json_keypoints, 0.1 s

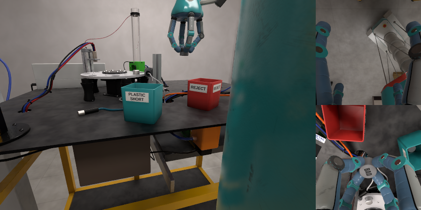R 284 -516 176, 3 0 -100, 80 60 2, 20, tips 0 -17 122, 16 0 122, 0 16 122, -17 0 122. L 419 -7 248, 0 0 -100, 0 -100 0, 126, tips 0 73 123, 73 0 123, 0 -73 123, -73 0 123. Camera 123 -81 148, 48 -83 -30, -87 -50 0
{"right": {"points": [280.8, -516.3, 295.7, 268.1, -527.9, 175.3, 299.9, -504.3, 176.2], "thumb": [0.0, -16.6, 122.4], "index": [16.3, 0.0, 121.6], "middle": [0.0, 16.5, 121.9], "ring": [-17.0, 0.0, 121.7]}, "left": {"points": [418.8, -7.3, 368.2, 418.8, -80.4, 248.2, 418.6, 65.7, 248.1], "thumb": [0.0, 72.7, 123.1], "index": [72.8, 0.0, 123.1], "middle": [0.0, -72.8, 123.1], "ring": [-72.8, 0.0, 123.1]}}

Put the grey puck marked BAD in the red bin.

{"right": {"points": [260.2, -525.2, 286.5, 252.2, -532.8, 166.4, 272.5, -518.3, 166.7], "thumb": [0.0, -6.5, 117.8], "index": [4.6, 0.0, 115.8], "middle": [0.0, 2.8, 115.1], "ring": [-5.7, 0.0, 115.6]}, "left": {"points": [419.1, -7.3, 368.0, 419.2, -80.5, 248.0, 419.1, 65.6, 247.9]}}
